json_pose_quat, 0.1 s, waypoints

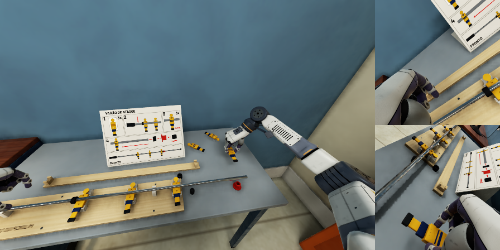R 560 -300 89, 0 0 -100, -1 100 0, 16, tips 16 25 124, 15 67 125, 7 45 63, -10 43 57, -22 42 51. L 401 485 174, 0 0 -100, -100 0 0, 32, tips 15 -14 124, 15 -79 125, 6 -43 74, -10 -41 66, -21 -39 60. Base. Camera 138 -12 574, 81 -11 -57, -13 -99 0
{"right": {"position": [0.560, -0.300, 0.089], "rotation": [0.002, 0.007, -1.000, 0.000], "gripper": 0.016, "thumb": [0.016, 0.025, 0.124], "index": [0.015, 0.067, 0.125], "middle": [0.007, 0.045, 0.063], "ring": [-0.010, 0.043, 0.057], "little": [-0.022, 0.042, 0.051]}, "left": {"position": [0.401, 0.485, 0.174], "rotation": [0.001, 0.708, -0.706, -0.002], "gripper": 0.032, "thumb": [0.015, -0.014, 0.124], "index": [0.015, -0.079, 0.125], "middle": [0.006, -0.043, 0.074], "ring": [-0.010, -0.041, 0.066], "little": [-0.021, -0.039, 0.060]}, "base": [0.000, 0.000, 0.000]}

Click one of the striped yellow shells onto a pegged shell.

{"right": {"position": [0.513, -0.195, 0.103], "rotation": [0.001, 0.007, -1.000, -0.001], "gripper": 0.001, "thumb": [0.017, 0.041, 0.120], "index": [0.017, 0.051, 0.121], "ring": [-0.011, 0.043, 0.056], "little": [-0.022, 0.041, 0.051]}, "left": {"position": [0.400, 0.485, 0.174], "rotation": [0.000, 0.705, -0.709, 0.004], "middle": [0.006, -0.043, 0.073]}}
